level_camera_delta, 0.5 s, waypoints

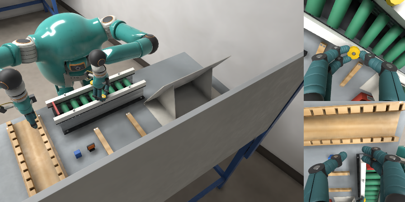R -444 800 575, 0 100 -1, -56 1 83, 31, tips 0 -25 145, 12 24 146, -12 24 146. L -193 858 781, 0 100 1, 44 -1 90, 16, tips 0 18 145, 12 -18 146, -12 -13 145. Base. Camera 984, 4 75 66, 100 -5 0

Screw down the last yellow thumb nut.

R499500500500500500501t500500500i500500500m500500500 L497499500499507500515t500508500i500492500m500488501 B500500500
